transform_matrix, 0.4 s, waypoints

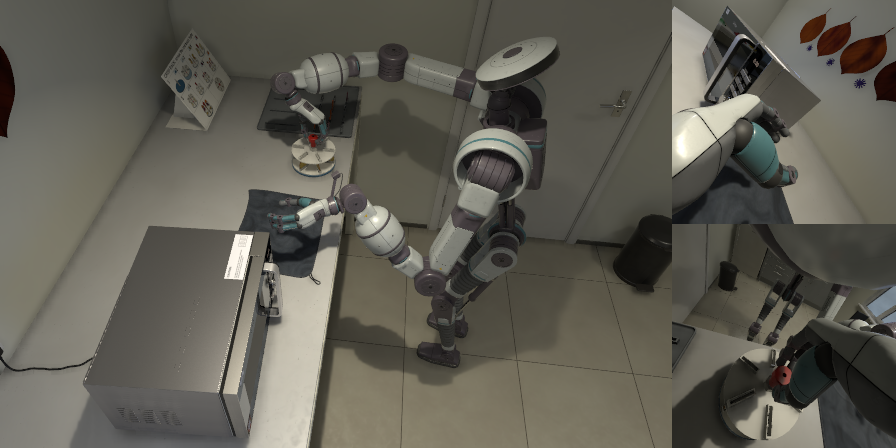R 727 9 142, 0 0 -100, -100 8 0, 33, tips 21 28 153, 34 81 155, 9 82 155. L 648 481 191, 97 0 -26, 0 -100 0, 56, tips 21 -20 153, 34 -96 154, 9 -96 154. Base. Camera 40 1543 1439, 24 -64 -73, -93 -37 2
right matrix: -0.085 -0.996 0.000 0.727 -0.996 0.085 -0.002 0.009 0.002 0.000 -1.000 0.142; gripper: 0.033; thumb: 0.021 0.028 0.153; index: 0.034 0.081 0.155; middle: 0.009 0.082 0.155
left matrix: 0.258 0.001 0.966 0.648 -0.002 -1.000 0.001 0.481 0.966 -0.002 -0.258 0.191; gripper: 0.056; thumb: 0.021 -0.020 0.153; index: 0.034 -0.096 0.154; middle: 0.009 -0.096 0.154
base: 0.000 0.000 0.000

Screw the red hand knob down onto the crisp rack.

right matrix: -0.576 -0.818 0.001 0.727 -0.818 0.576 0.001 0.009 -0.001 0.000 -1.000 0.141; gripper: 0.015; thumb: 0.023 0.042 0.150; index: 0.033 0.076 0.153; middle: 0.009 0.077 0.153
left matrix: 0.258 0.001 0.966 0.647 -0.002 -1.000 0.001 0.481 0.966 -0.002 -0.258 0.191; thumb: 0.022 -0.020 0.153; index: 0.034 -0.097 0.154
